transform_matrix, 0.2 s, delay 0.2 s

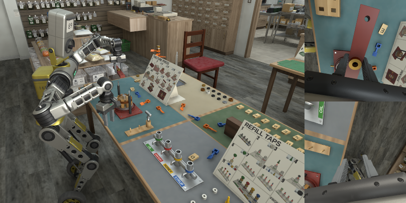R 328 -419 182, 0 -1 -100, -62 -78 1, 38. L 390 189 228, 0 1 -100, 97 25 0, 34. Base. Camera 405 -1390 817, 13 87 -48, 99 -15 0
right matrix: 0.785 -0.619 -0.001 0.328 -0.619 -0.785 -0.006 -0.419 0.003 0.005 -1.000 0.182; gripper: 0.038
left matrix: -0.246 0.969 -0.001 0.390 0.969 0.246 0.006 0.189 0.006 0.001 -1.000 0.228; gripper: 0.034
base: 0.000 0.000 0.000

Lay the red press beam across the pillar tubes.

right matrix: 0.785 -0.620 -0.001 0.327 -0.620 -0.785 -0.005 -0.419 0.002 0.004 -1.000 0.182
left matrix: -0.309 0.951 0.003 0.399 0.951 0.309 -0.001 0.095 -0.002 0.002 -1.000 0.236; gripper: 0.000
